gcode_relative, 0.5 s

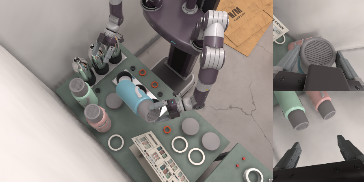R 501 -155 484, 84 23 -48, -7 94 32, 94. L 514 274 440, 81 -52 -26, -8 -55 83, 93. Base. Camera 754 446 1574, -22 -27 -94, -71 70 -4

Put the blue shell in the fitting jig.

T1 G91 G1 X16.4 Y29.4 Z19.5 A14.4 B-4.0 C5.6 S94.0
T2 G91 G1 X-3.0 Y11.1 Z7.2 A-6.0 B1.2 C-0.3 S83.0
